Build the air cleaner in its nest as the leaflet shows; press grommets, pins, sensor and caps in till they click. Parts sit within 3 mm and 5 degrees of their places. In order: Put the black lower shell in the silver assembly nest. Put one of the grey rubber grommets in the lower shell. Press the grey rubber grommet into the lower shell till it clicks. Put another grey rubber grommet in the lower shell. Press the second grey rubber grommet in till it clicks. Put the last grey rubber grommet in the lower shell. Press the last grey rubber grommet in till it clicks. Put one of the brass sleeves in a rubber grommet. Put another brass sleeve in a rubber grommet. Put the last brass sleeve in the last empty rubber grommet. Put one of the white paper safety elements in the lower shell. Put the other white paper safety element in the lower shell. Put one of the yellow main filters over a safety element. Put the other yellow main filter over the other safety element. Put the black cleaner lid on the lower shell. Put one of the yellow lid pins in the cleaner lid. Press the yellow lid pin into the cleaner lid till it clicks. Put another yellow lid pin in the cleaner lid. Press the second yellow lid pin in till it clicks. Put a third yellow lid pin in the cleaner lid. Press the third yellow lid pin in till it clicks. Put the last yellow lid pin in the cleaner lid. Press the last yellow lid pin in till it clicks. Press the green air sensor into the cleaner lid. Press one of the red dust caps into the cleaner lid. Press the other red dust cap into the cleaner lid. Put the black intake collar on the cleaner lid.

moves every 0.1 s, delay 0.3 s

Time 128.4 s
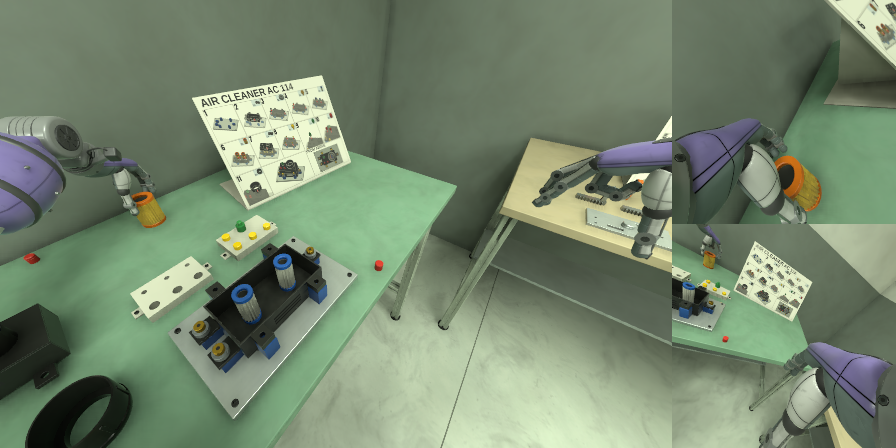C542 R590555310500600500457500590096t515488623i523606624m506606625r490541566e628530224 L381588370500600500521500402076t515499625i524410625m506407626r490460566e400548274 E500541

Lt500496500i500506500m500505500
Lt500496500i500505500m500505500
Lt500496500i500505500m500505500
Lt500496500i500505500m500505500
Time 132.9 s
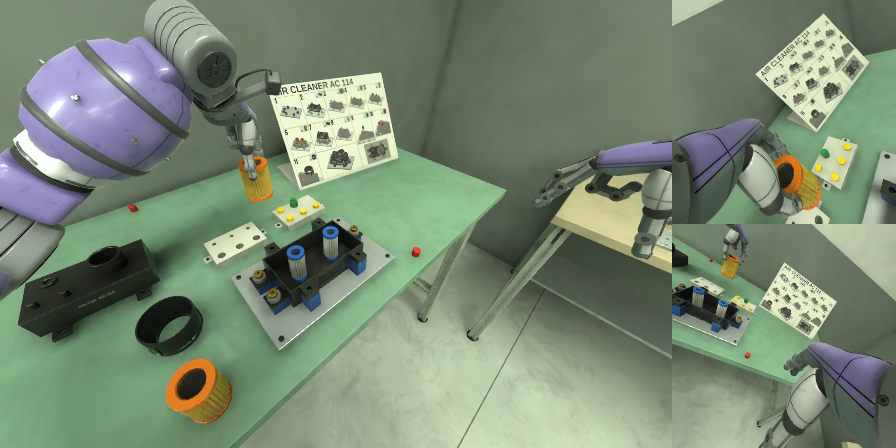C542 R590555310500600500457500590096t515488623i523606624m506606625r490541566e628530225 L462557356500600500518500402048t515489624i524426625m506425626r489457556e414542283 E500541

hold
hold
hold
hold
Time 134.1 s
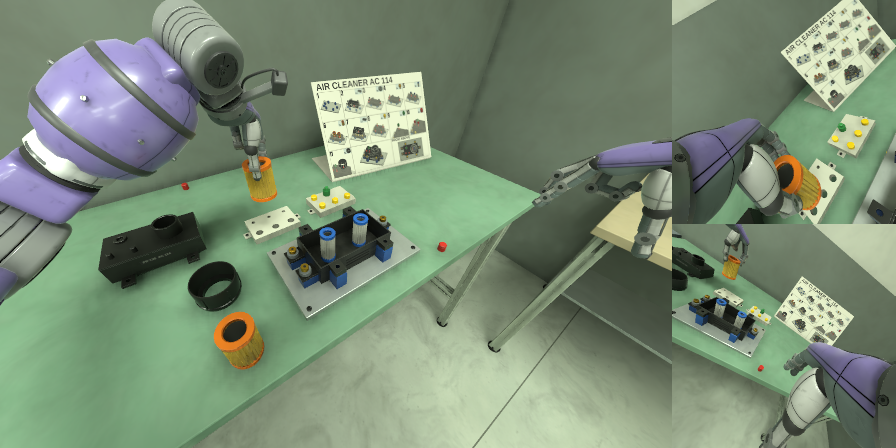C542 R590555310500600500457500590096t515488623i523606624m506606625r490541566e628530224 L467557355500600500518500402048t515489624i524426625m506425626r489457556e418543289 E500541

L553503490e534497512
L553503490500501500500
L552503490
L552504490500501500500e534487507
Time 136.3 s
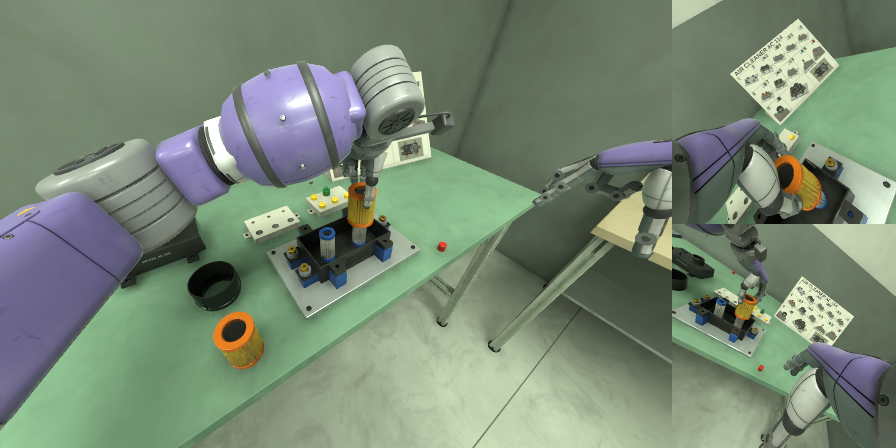C542 R590555310500600500457500590096t515488623i523606624m506606625r490541566e628530224 L516569346500600500515500401048t515489624i524426625m506425626r489457556e449539297 E500541

L500521500
L500513500
L500507499
hold
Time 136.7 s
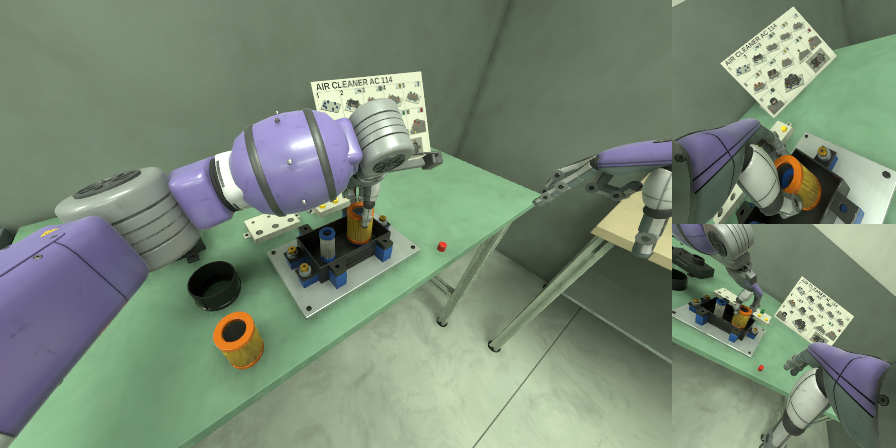C542 R590555310500600500457500590096t515488623i523606624m506606625r490541566e628530224 L516581346500600500515500401048t515489624i524426625m506425626r489457556e448544297 E500541

hold
hold
hold
Lt501490500i499505500m500505499
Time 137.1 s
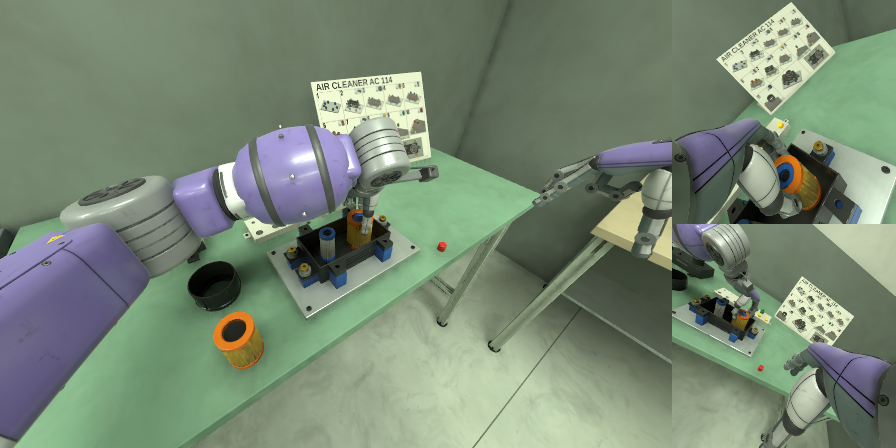C542 R590555310500600500457500590096t515488623i523606624m506606625r490541566e628530224 L516584346500600500515500401049t515490624i524426625m506425626r489457556e448546297 E500541

Lt500501500i500501500m500501500
Li500499500m500499500
Lt500501500i500498500m500498500
Lt500501500i500497500m500497500
Lt500502500i500497500m500497500
Lt500506500i500490500m500489500r500502504
Lt500509500i500486500m500486500r500501505
Lt500506500r501501505
Lt500501500r501501505
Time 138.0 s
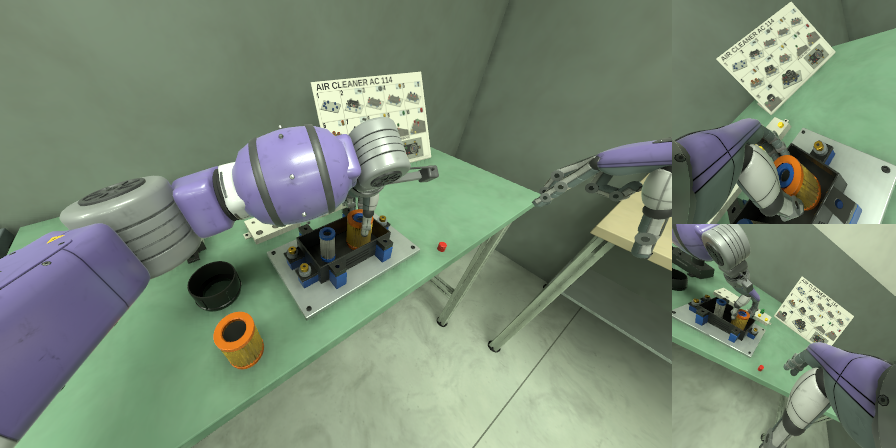C542 R590555310500600500457500590096t515488623i523606624m506606625r490541566e628530224 L516584346500600500515500401059t515494624i524420625m506419626r489457557e448546296 E500541

Lr500501505
Lr500501504
hold
hold
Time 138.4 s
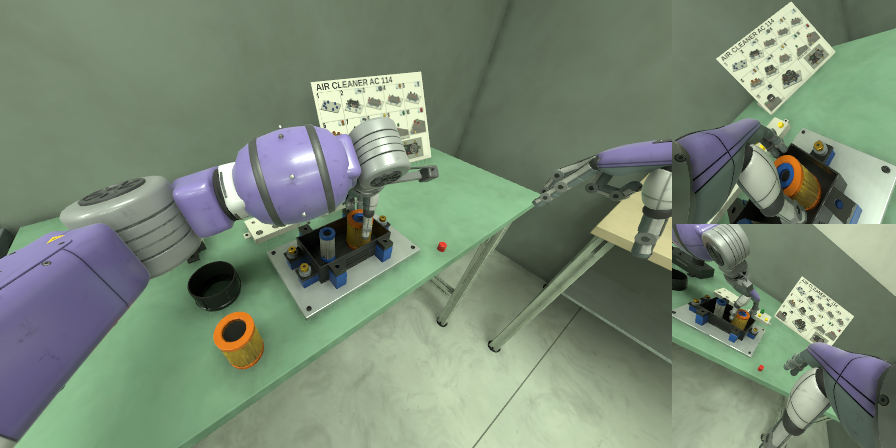C542 R590555310500600500457500590096t515488623i523606624m506606625r490541566e628530224 L516584346500600500515500401075t515499624i524409625m506408626r490459564e448546296 E500541

R497490499t500505502i500492502m500495500 L500491501
R491481498500499500500 L498481500
R476484496i501493501 L488477496500502500500
R460493493500498500500t500506501i501496500m500495500 L476478491500504500500
R452501491500497500500t500504501i500500499m501500500 L464482488500506500500e460493494
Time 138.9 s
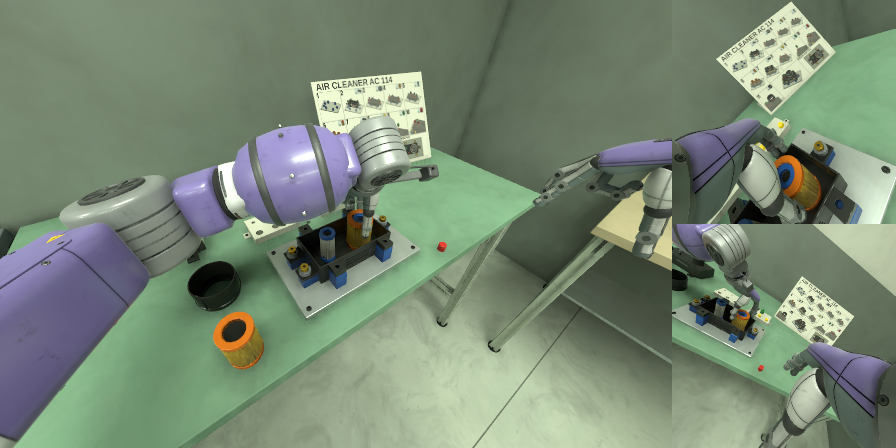C542 R589552310500600500457500590096t515490624i523602625m506603625r490541566e628530226 L515581346500600500515500401075t515498624i524409625m506408626r490460566e448544297 E500541

R450506491500497500500t500508501i500499500m500497500r500500499 L457487485499508500500e451495489
R450507491500497500500t500500499m500498500r500499500 L454489484499508500500e450497485
R449508490500497500500t500503501i500496501m500497500 L451490483499508500500e448498480
R451507490500498500500t500513501i499491501m500492500r500500498 L452489483500508500500e450498476
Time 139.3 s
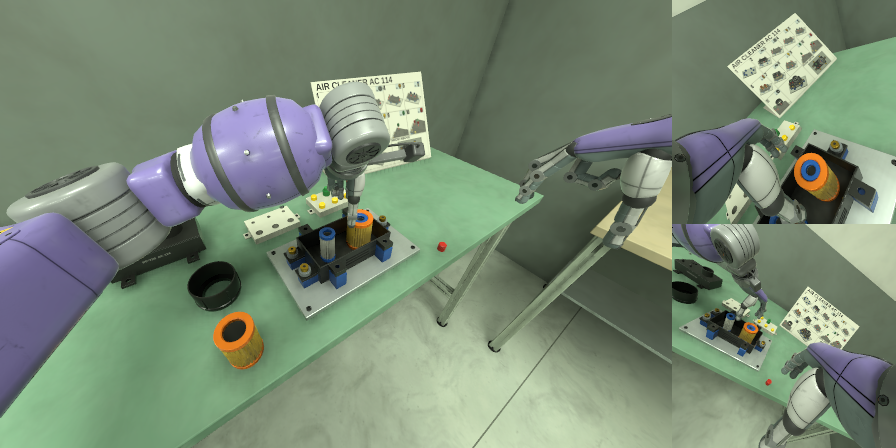C542 R572550307500600500454500589087t515496625i524597625m506600625r490541566e627530234 L504572342500600501508501400075t515498624i524409625m506408626r490460566e432541294 E500541

R450507490500497500500t500502500i499500500m500499500r500501500 L452489483500508500500e452497472
R450507491500497500500t500508500i500498500m500496500r500501499 L453489483499508500500e455496469
R450507491500497500500t499491498i501506499m500503500r500500502 L452489483499509500500e456495464
R451507491500497500500 L452489484499509500500
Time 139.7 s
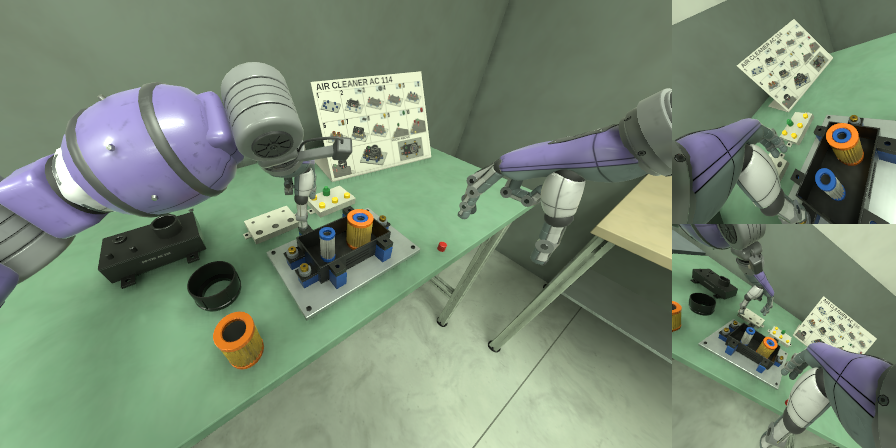C542 R550553303500600500451500587072t515505627i523591626m506594625r490540565e622532250 L483567335500600501496501400075t515498624i524409625m506408626r490460566e410540284 E500541

R451507491500497501500m500503500e467496543 L453489484499508500500
R449507490500497501500e461497544 L452489483499508500500
R450507490500497500500e457498542 L453489483500508500500
R449507491500497500500e451499540 L451489483500508500500
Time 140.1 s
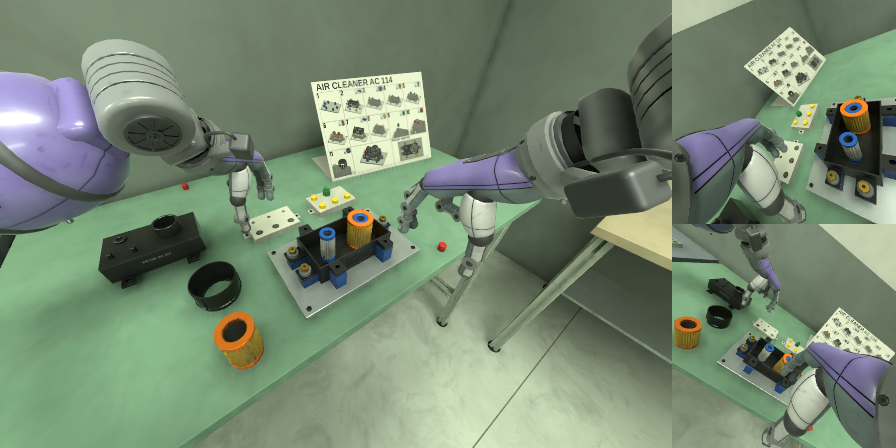C542 R528556299500600500447500585082t515499625i524596626m506596626r490540566e610532270 L462563328500600500483500401075t515498624i524409625m506408626r490460566e392538267 E500541

R450507491e449498535 L452490483499508500500
R450507490501498500500e448497530 L452488483499508500500
R450507491501497500500e447496524 L453488483500508500500
R450507491500497501500 L454490484500508500500
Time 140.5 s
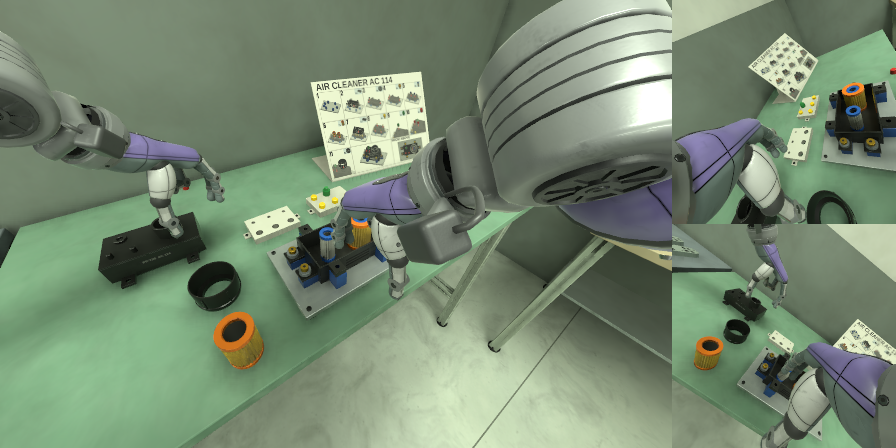C542 R506559295500600499444501583084t514497624i524597625m506596626r490540566e589531287 L441558320500600500471500404075t515498624i524409625m506408626r490460566e380534247 E500541

R451508491500497501500 L459492486500507500500
R452512491500497500500 L470499490500505500500
R454517491 L482506494500503501500
R465527493500498501500 L492506497
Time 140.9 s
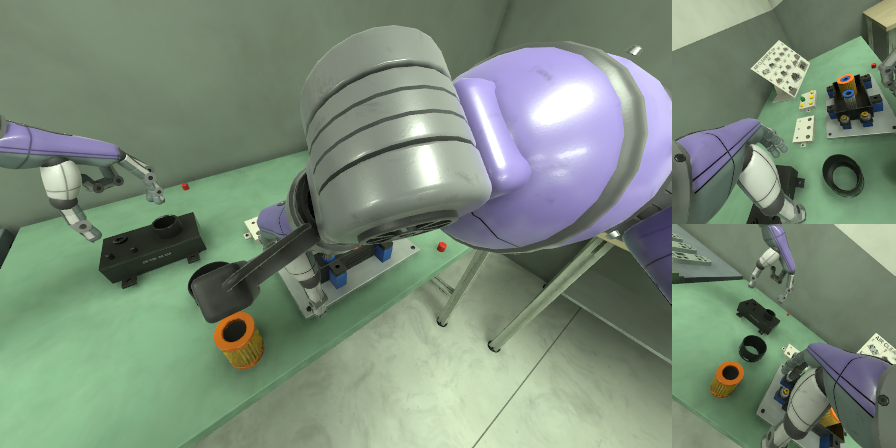C542 R484563291500600500441501580084t514497624i524597625m506596626r490540566e566530296 L421554313500600500460500408075t515498624i524409625m506408626r490460566e376530229 E500541

R476534496e481517501
R488532498
R496523499501499501500
R500512500
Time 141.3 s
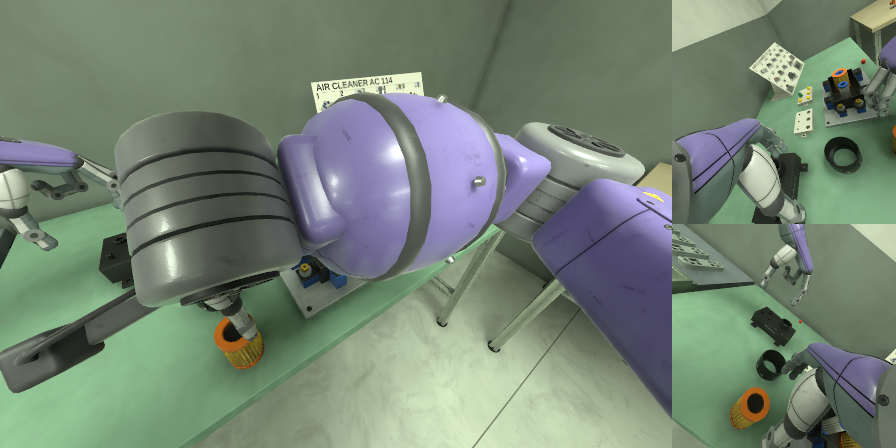C542 R467572287501600499438501578084t514497624i524597625m506596626r490540566e550535297 L415555311500600500456500410075t515498624i524409625m506408626r490460566e376530225 E500541

R501504500
hold
L500501500
hold
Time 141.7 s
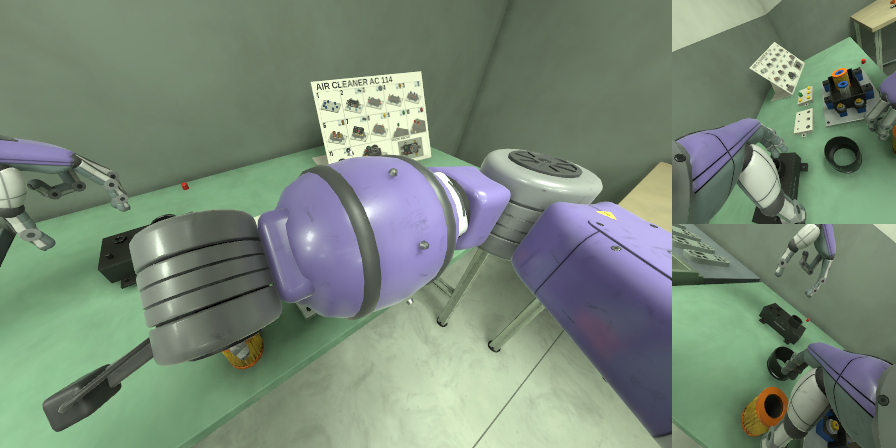C542 R464580287500600500437500578084t514497624i524597625m506596626r490540566e550538297 L415554311500600500456500410075t515498624i524409625m506408626r490460566e376529225 E500541

hold
hold
R500508501
R499515501499500500500
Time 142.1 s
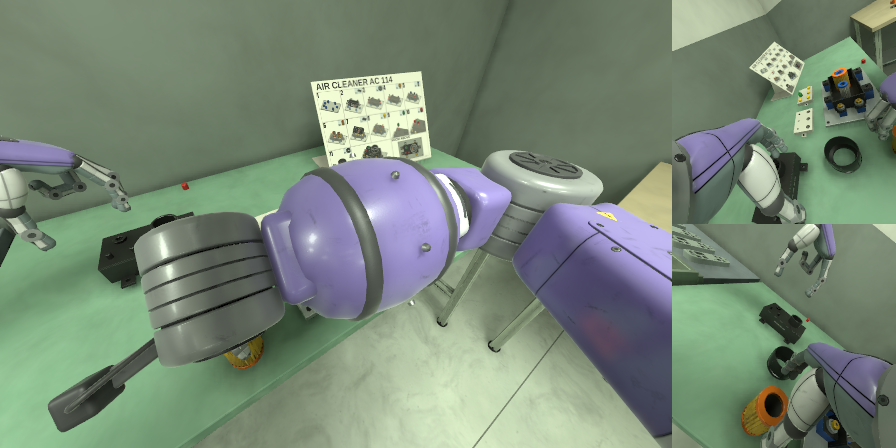C542 R465580287500600500437500578084t514497624i524597625m506596626r490540566e550539297 L415555311500600500456500410075t515498624i524409625m506408626r490460566e376529225 E500541

R499517501
R499515501
R500510500
hold
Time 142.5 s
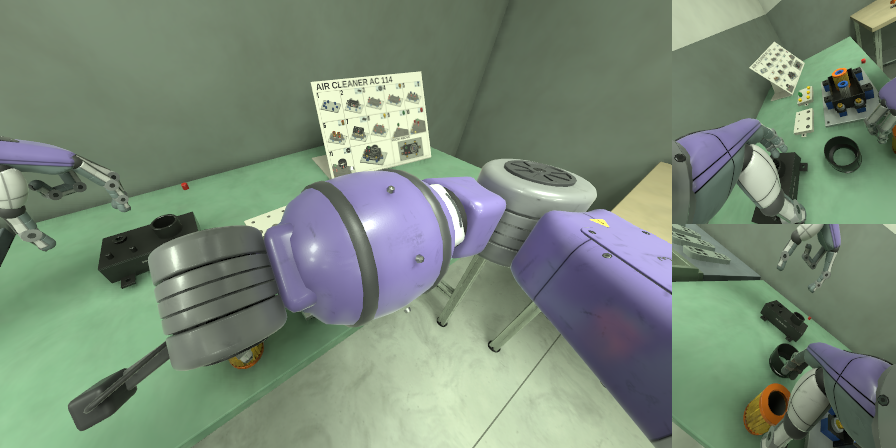C542 R464585287500600500437500578084t514497624i524597625m506596626r490540566e550542297 L415555311500600500456500410075t515498624i524409625m506408626r490460566e376529225 E500541

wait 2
Rt501505500i500495500m500495500
R500500500500500499500
Ri500495500m500495500
Rt500504500i500495500m500495500
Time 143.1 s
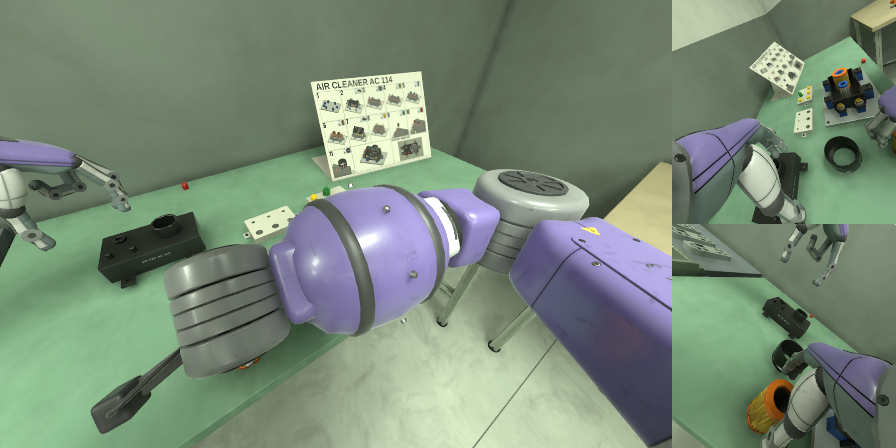C542 R464587287500600500437500578084t514498624i524597625m506596626r490540566e551543297 L415555311500600500456500410075t515498624i524409625m506408626r490460566e376529225 E500541

Rt500504500i500495500m500495500
Rt500504500i500495500m500495500
Rt500504500i500495500m500495500
Rt500504500i500495500m500495500
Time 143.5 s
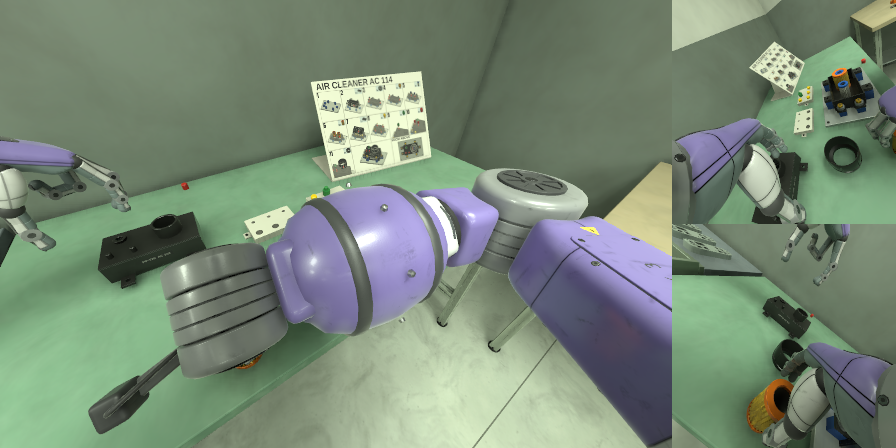C542 R464587287501600500437501578071t515504624i524589625m506589626r490540566e550543297 L415555311500600500456500410075t515498624i524409625m506408626r490460566e376529225 E500541

Rt500504500i500495500m500495500
Rt500504500i500495500m500495500
Rt500504500i500495500m500495500
Rt500504500i500495500m500495500
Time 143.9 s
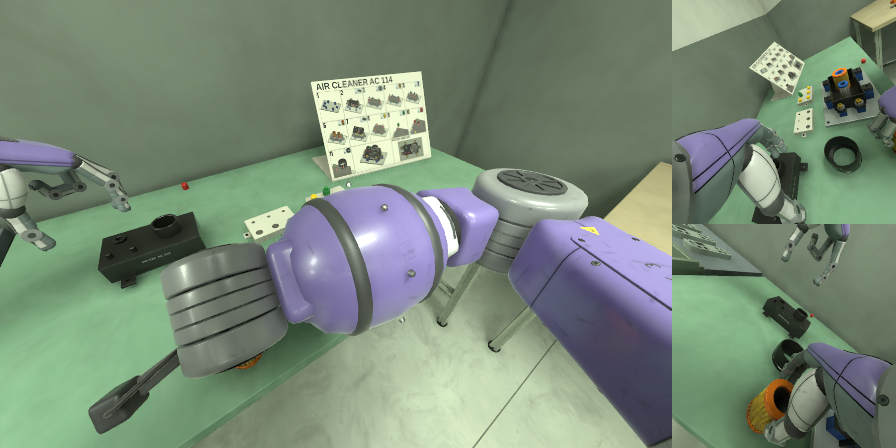C542 R464587287501600500437501578059t515508624i524583625m506583626r490540566e550543297 L415555311500600500456500410075t515498624i524409625m506408626r490460566e376529225 E500541

Rt500499500i500495500m500495500
Rt500501500i500499500m500499500
Rt500509500i499498500m500497499r500500498
Rt501517498i499496499m500495498r500500497
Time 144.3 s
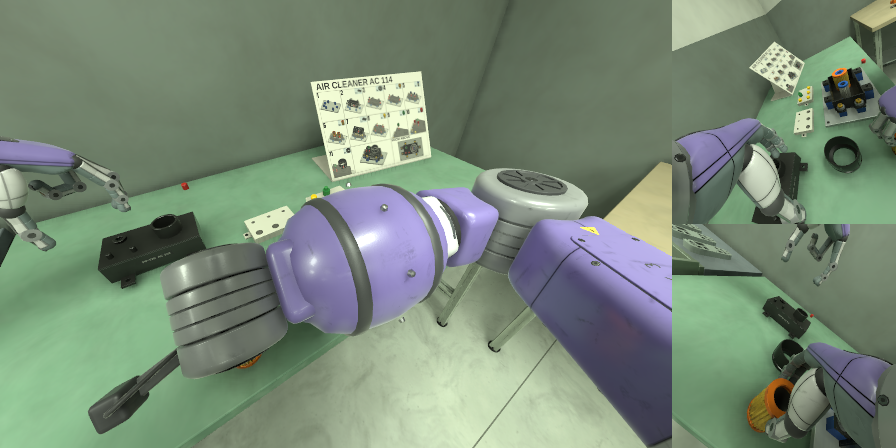C542 R464587287501600500437501578052t515511625i524578626m506578626r490540566e550543297 L415555311500600500456500410075t515498624i524409625m506408626r490460566e376529225 E500541

Rt501520498i499493499m500492498
Rt501517498i499492499m500492498r500500497
R500494501t501518497i499489498m500489497r500500497
R501484502
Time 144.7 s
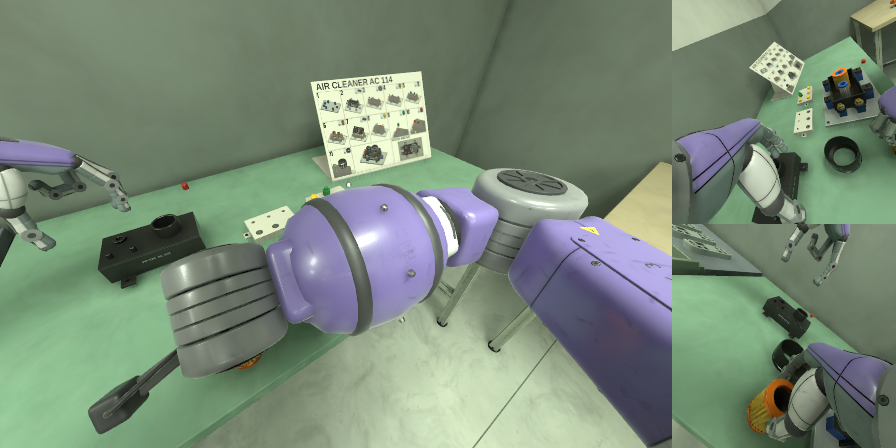C542 R464587287501600500437501578049t515513625i524577625m506577625r490540564e550543297 L415555311500600500456500410075t515498624i524409625m506408626r490460566e376529225 E500541

R506477508r500500497e507484501
R513473518e519481501
R520474528e528484499
R524478535i499491499m500491498r500501497e533489497
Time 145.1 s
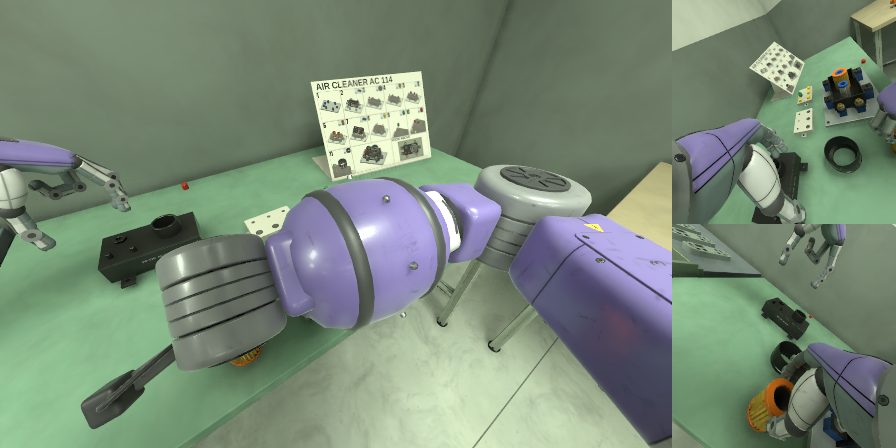C542 R465583288501600500437501578049t515513624i524576625m506576625r490540561e552540297 L415555311500600500456500410075t515498624i524409625m506408626r490460566e376529225 E500541

R526481538e533491495
R526482537e531492495
R526482537r500501499e529493494
R526482537e526492493
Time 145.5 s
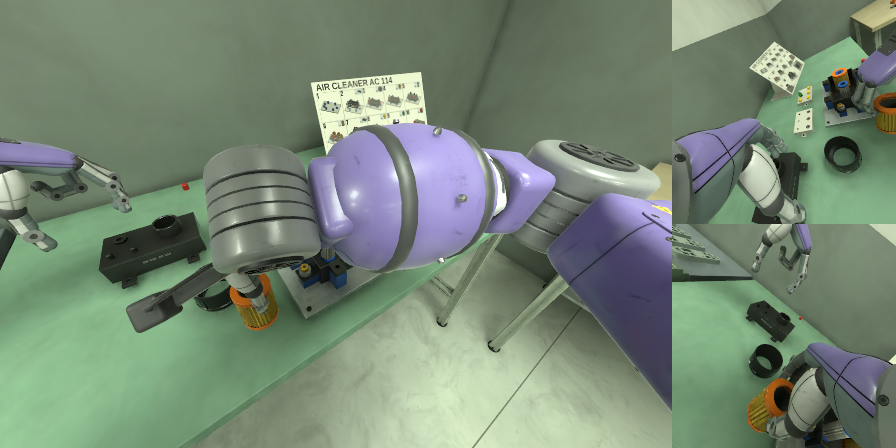C542 R474573301501600500437501578049t515513624i524576625m506576625r490541558e565535296 L415555311500600500456500410075t515498624i524409625m506408626r490460566e376529224 E500541

R526481537
R526482538
R525485536
R524489535
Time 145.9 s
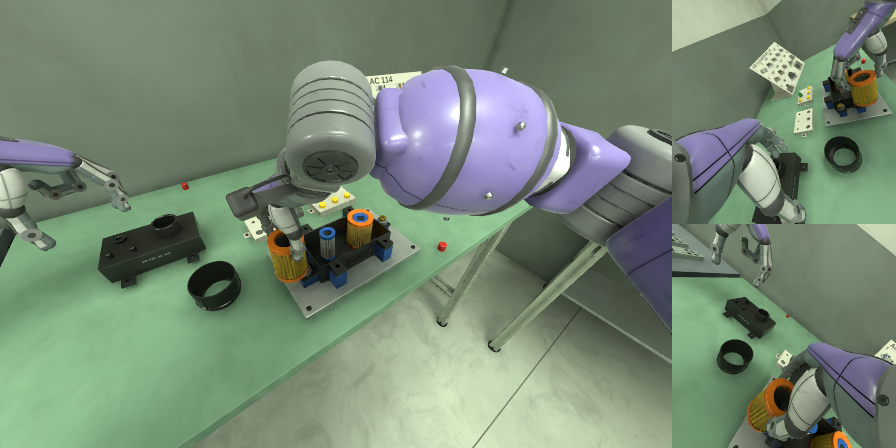C542 R485565317500600500437501578049t515513624i524576625m506577625r490542556e576531293 L415555311500600500456500410075t515498624i524409625m506408626r490460566e376529225 E500541

R518498527
R510509514
R504512505
R501507501
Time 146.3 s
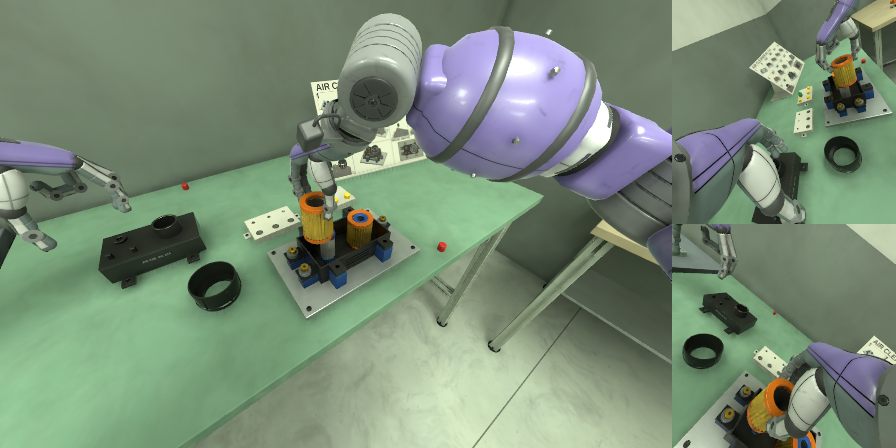C542 R496560332500600500437500578049t515513624i524576625m506577625r490542556e581531291 L415555311500600500456500410075t515498624i524409625m506408626r490460566e376529225 E500541

hold
hold
hold
hold
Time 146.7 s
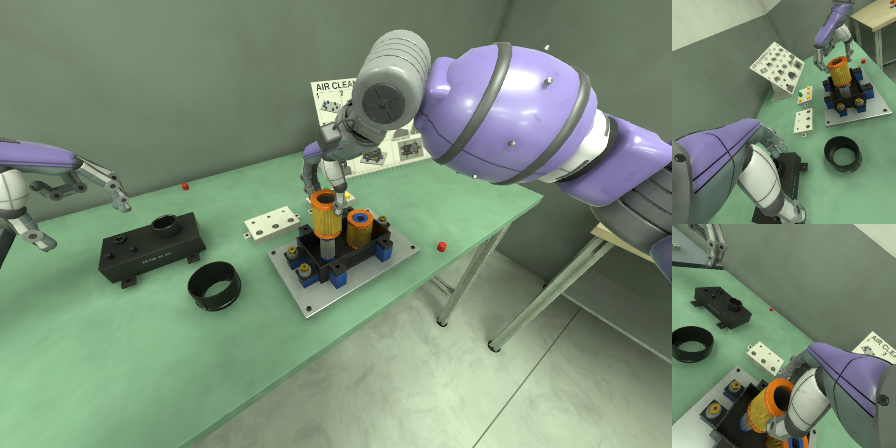C542 R497563334500600500437500578049t515513624i524576625m506577625r490542556e582533291 L415555311500600500456500410075t515498624i524409625m506408626r490460566e376529225 E500541

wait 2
R499500500
R499503501
R500511501
R500520500
R500526500500500501500e504512498
R500529500e503512498
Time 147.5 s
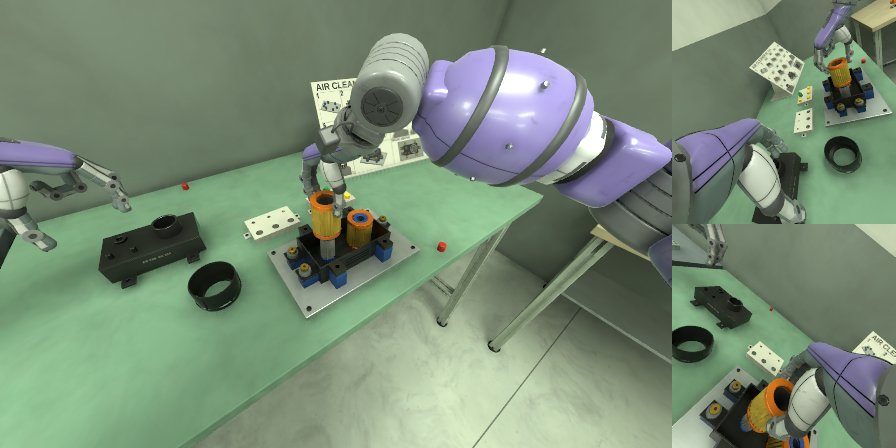C542 R497565334501600500437501578049t515513624i524576625m506577625r490542556e582534291 L415555311500600500456500410075t515498624i524409625m506408626r490460566e376529225 E500541

R500529500
R500527500
R500521500
R500513500
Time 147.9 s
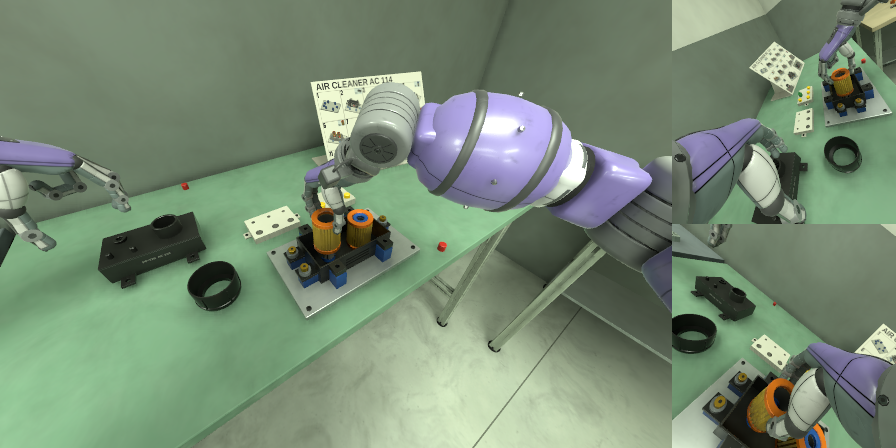C542 R497577334500600500437500578049t515513624i524576625m506577625r490542556e583539290 L415555311500600500456500410075t515498624i524409625m506408626r490460566e376529225 E500541

R500507500
hold
hold
hold
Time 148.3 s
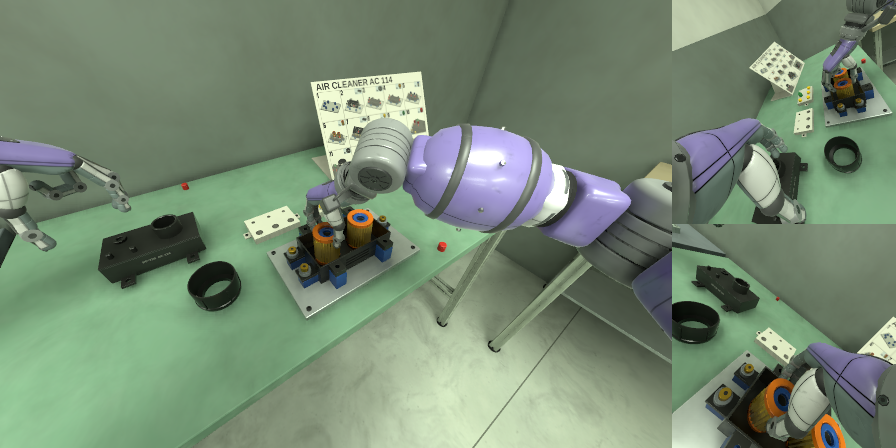C542 R497584334500600500437500578049t515513624i524576625m506577625r490542556e583543289 L415555311500600500456500410075t515498624i524409625m506408626r490460566e376529225 E500541

hold
Rt500510499i500495499m500495499
Rt500501500i500499500m500499500
Rt500499500i500501500m500501500
Rt500499500i500502500m500502500
Rt500499500i500503500m500502500
Rt500498500i500503500m500503500
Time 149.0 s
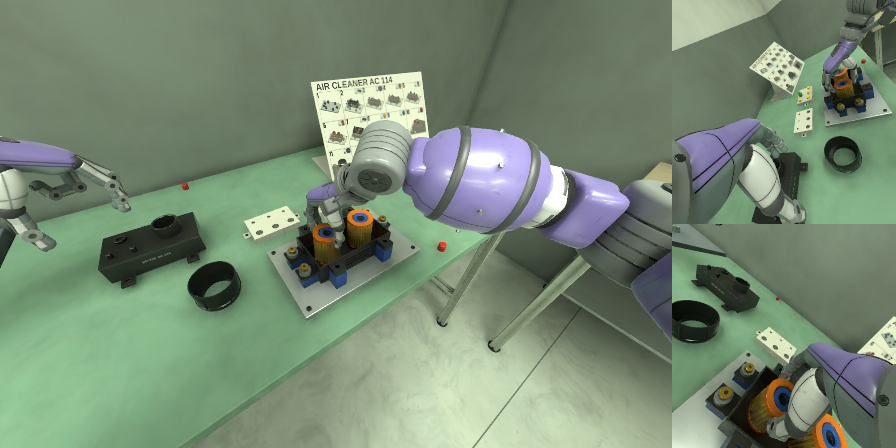C542 R497584334500600500437500578052t515511624i524578625m506578625r490542556e583543289 L415555311500600500456500410075t515498624i524409625m506408626r490460566e376529225 E500541

Rt500492500i500509500m500509500r500499504
Rt500490500i500512500m500512500r500499505
Rt500494500r500499505
Rr500499505
Rr500499505
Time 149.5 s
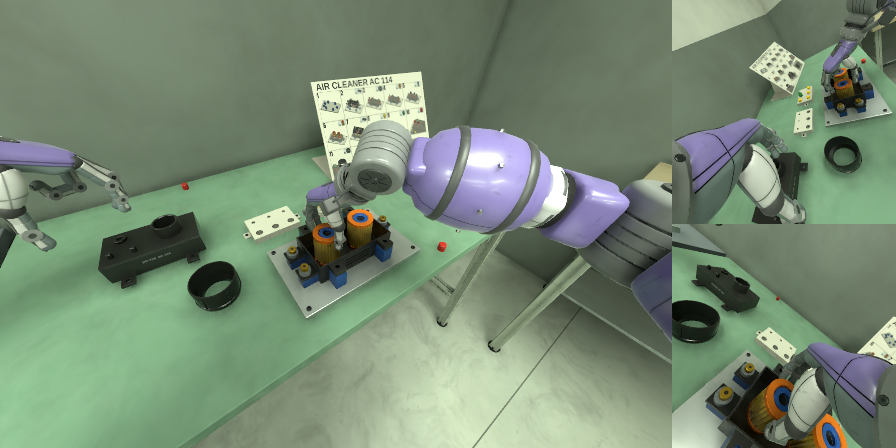C542 R497584334500600500437500578068t515504624i524587626m506587626r490541559e583543289 L415555311500600500456500410075t515498624i524409625m506408626r490460566e376529225 E500541

hold
hold
hold
R501490500 L498506510500501500500t500501500i500499500
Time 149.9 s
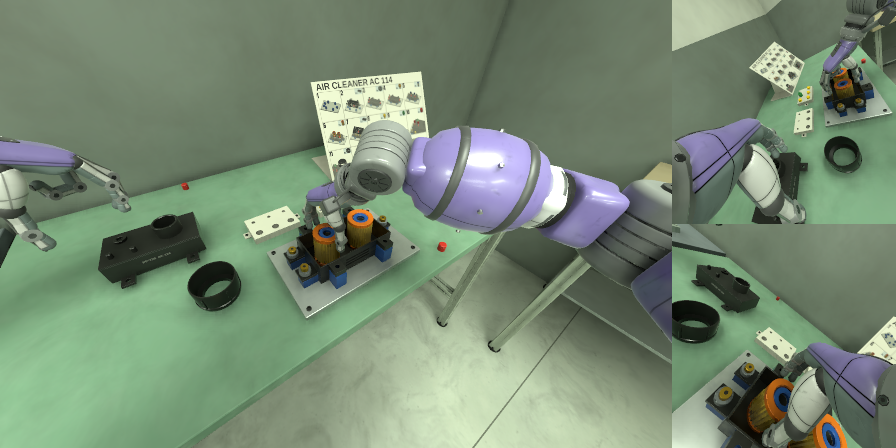C542 R497584334500600500437500578075t515502624i524592625m506591625r490540566e583543289 L415555311500600500456500410075t515498624i524409625m506408626r490460566e376529225 E500541

R502481499 L497513521
R511477497500501500500 L495520532500501500500
R523478494500502500500 L494525539500501500500
R537481491500502500500 L493528543500501500500
R546485488500503500500e538490477 L493529544500501500500e510513535
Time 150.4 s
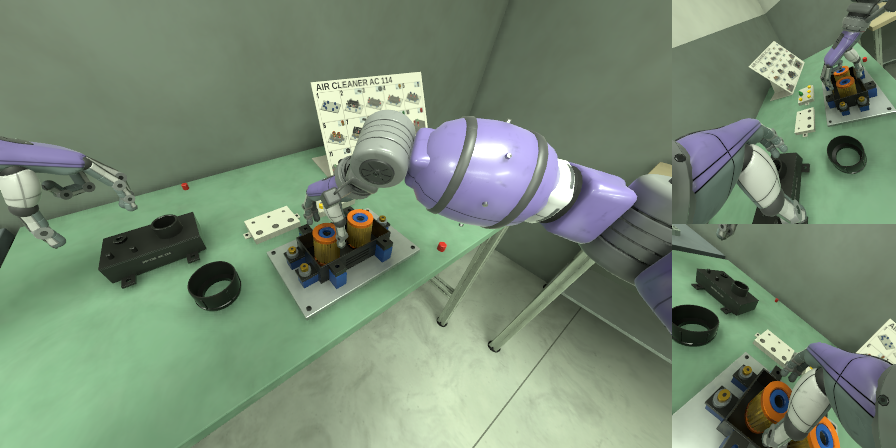C542 R498579334500600500437500578075t515502624i524592625m506591625r490540566e585540289 L414558317500600500455500410076t515499624i524408625m506408626r490460566e376532231 E500541

R548488487499504500500e538491473 L494527541501501500500e511511533
R549488487499504500500e537493470 L494525538501501501500e513511531
R548489488499503499500e533494469 L495523526501501501500
R550488487499503499500e533494465 L497519515
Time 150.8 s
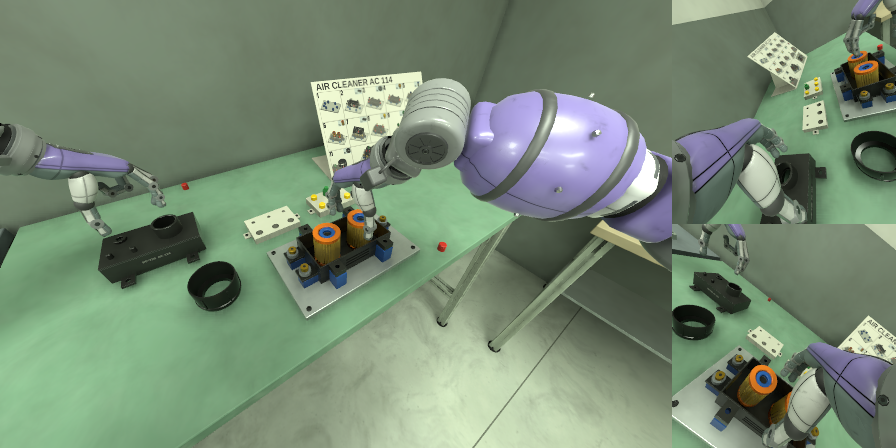C542 R515571330500600501441499581075t515502624i524592625m506591625r490540566e600536279 L411570335501600499454500411076t515499624i524408625m506408626r490460566e381538247 E500541

R549487487500503500500e531494462 L499510506
R549487487500504500500 L500503501
R549488487499504500500
R548489487499503500500
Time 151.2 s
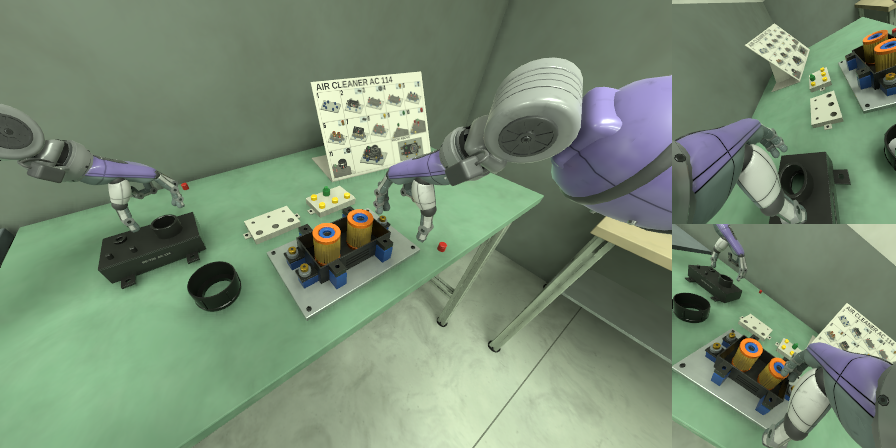C542 R536566324500600500445500584075t515502624i524592625m506591625r490540566e614534264 L409579345500600500453500412076t515499624i524408625m506408626r490460566e384541253 E500541

R548488488499503500500
R548488488499504499500
R549488488500504499500
R547488488500503500500
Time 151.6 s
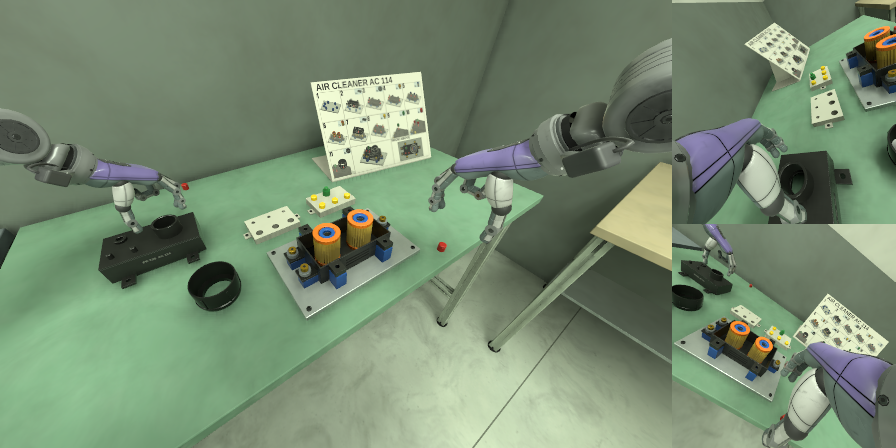C542 R557560319499600500449499586075t515502624i524592625m506591625r490540566e623532247 L409580345500600500453500412076t515499624i524408625m506408626r490460566e383541253 E500541

R547488488499503500500
R542490489499503500500
R531498492
R517506496500501500500
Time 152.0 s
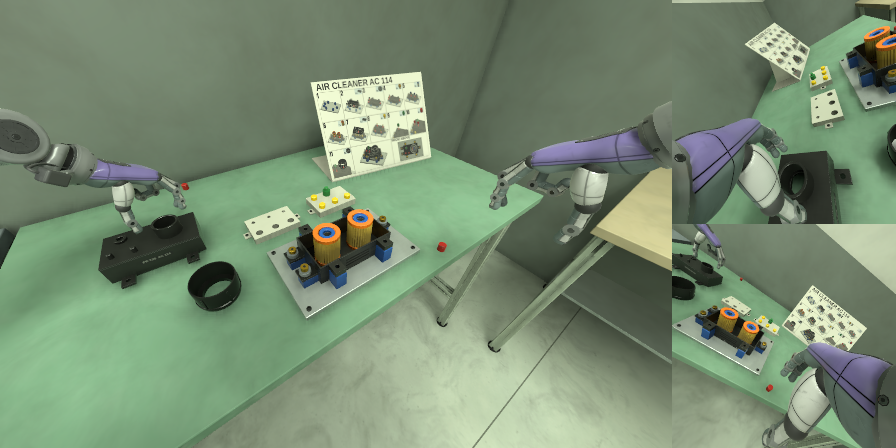C542 R578555313500600500454499589075t515502624i524592625m506591625r490540566e628530231 L409580345500600500453500412076t515499624i524408625m506408626r490460566e383541253 E500541

R507506499
hold
R500500500
R500500500
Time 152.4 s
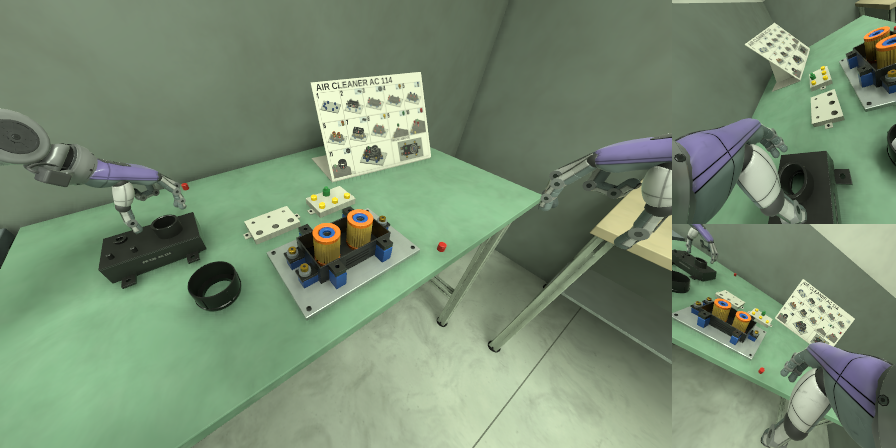C542 R589555310499600500456500590075t515502624i524592625m506591625r490540566e628530224 L409580345500600500453500412076t515499624i524408625m506408626r490460566e383541253 E500541

L500501500
L500508500
L500516501
L500518501499500500500
L501516501
L501510501
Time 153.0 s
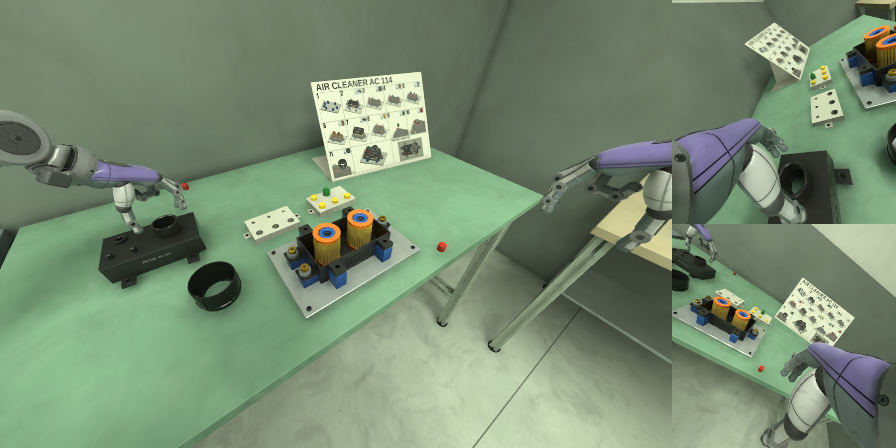C542 R590555310500600500456500590075t515502624i524592625m506591625r490540566e628530224 L409582345500600500453500412076t515499624i524408625m506408626r490460566e383542253 E500541

hold
hold
hold
Lt500495500i500505500m500505500
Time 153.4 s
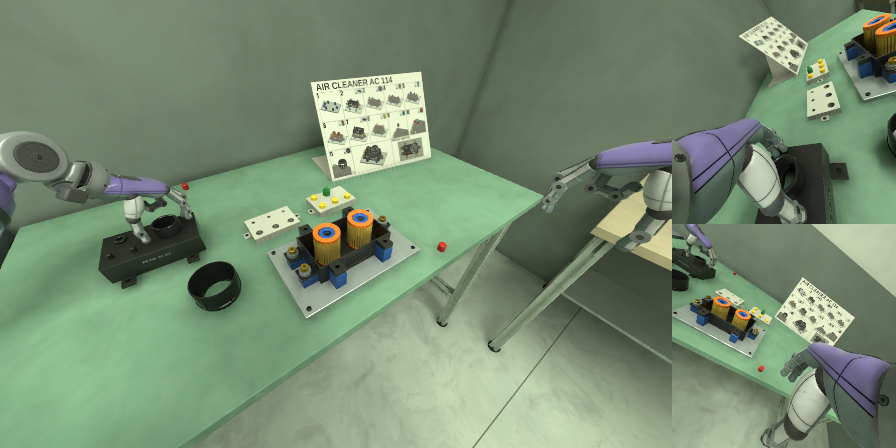C542 R590555310500600500456500590075t515502624i524592625m506591625r490540566e628530224 L409588345500600499453499412076t515499624i524408625m506408626r490460566e384544253 E500541

hold
Li500505500m500505500
Lt500496500i500505500m500505500
Lt500496500i500505500m500505500
Lt500496500i500505500m500505500
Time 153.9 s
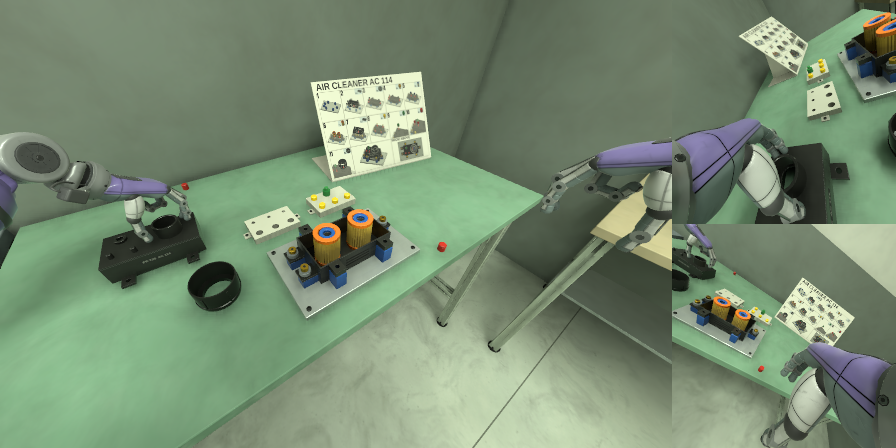C542 R590555310500600500456500590075t515502624i524592625m506591625r490540566e628530224 L409588346500600499453499412067t515495624i524413625m506413626r490460566e384544253 E500541

Lt500496500i500505500m500505500
Lt500496500i500505500m500506500
Lt500496500i500505500m500506500
Lt500496500i500505500m500506500
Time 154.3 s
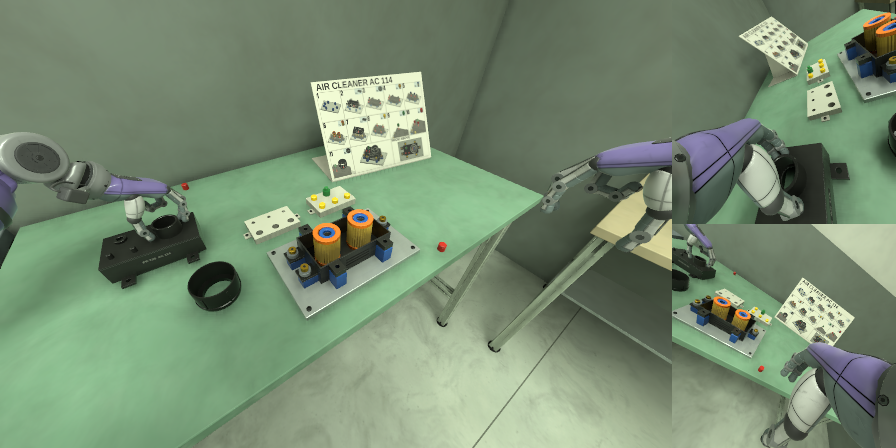C542 R590555310500600500456500590075t515502624i524592625m506591625r490540566e628530224 L409588345500600499453499412056t515490624i524419625m506419626r490460566e384544253 E500541

Lt500496500i500505500m500506500
Lt499500500i500505500m500501499
Lt500495500i499502500m500503499
Lt501485498i499505499m500507498r500500498
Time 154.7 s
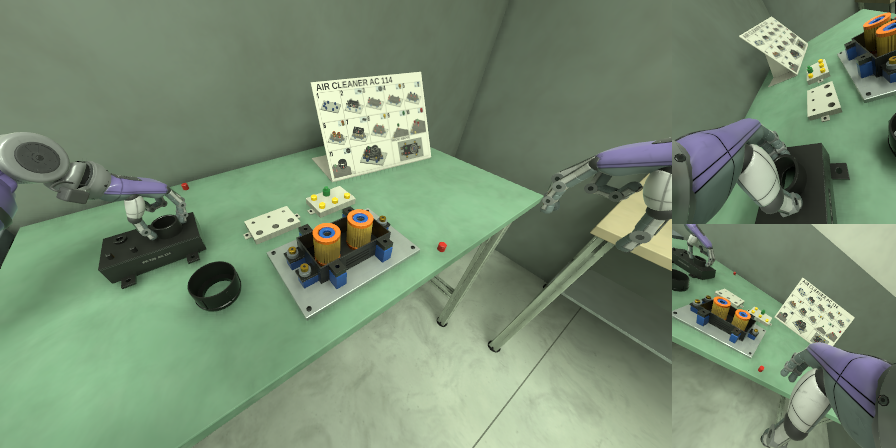C542 R590555310500600500456500590075t515502624i524592625m506591625r490540566e628530224 L409588346500600499453500412047t515487625i524425626m506425626r490460566e384544253 E500541

Lt502475496i499510498m500512497r500500497
Lt502473494i499512497m500513496
L500494500t501472494i499513497m499515496r500500497
L502483500i498513497r500500497
L512475500
L528473500r500500497
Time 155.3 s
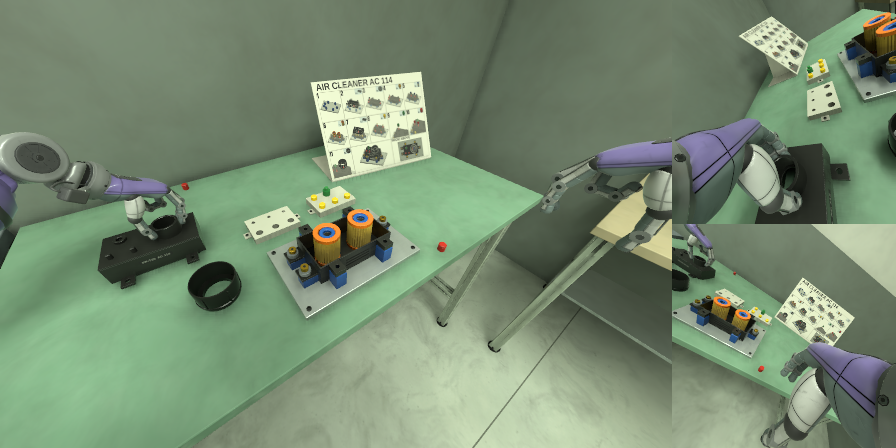C542 R590555310500600500456500590075t515502624i524592625m506591625r490540566e628530224 L409588345500600499453499412044t516485624i524426625m507426625r490460563e384543253 E500541

L542477500
L548482500e507495514
L550486499r500499498
L550487499
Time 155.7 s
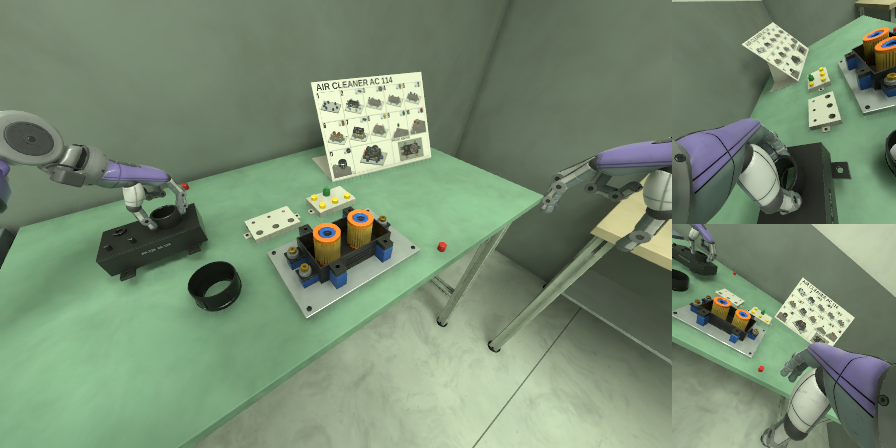C542 R590555310500600500456500590075t515502624i524592625m506591625r490540566e628530224 L418578345500600500453500412044t515485625i524427625m506426626r490460559e385542256 E500541

L551487500500499500500
L549487500r500499499
L550487499
L551486500e521494526
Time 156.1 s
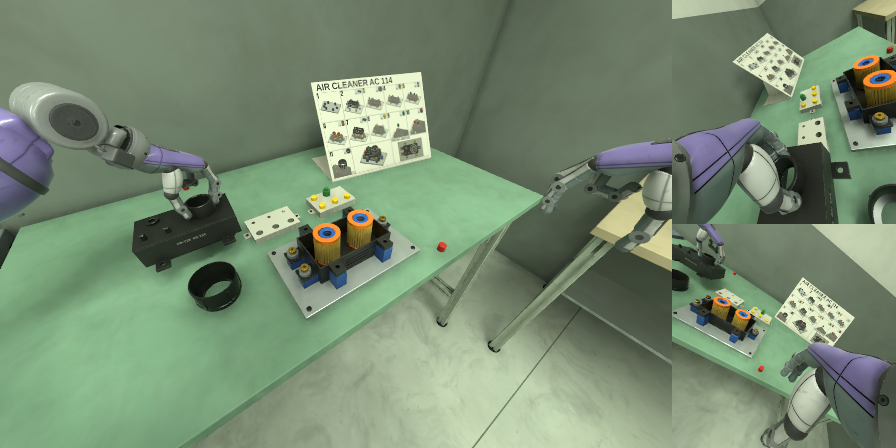C542 R590555310500600500456500590075t515502624i524592625m506591625r490540566e628530224 L439572345500600500453500412044t515485625i524427625m506426626r490459557e390541264 E500541

L551487500e524492527
L550487500e527493527
L552487499e529494526
L551486499500499500500e533492526
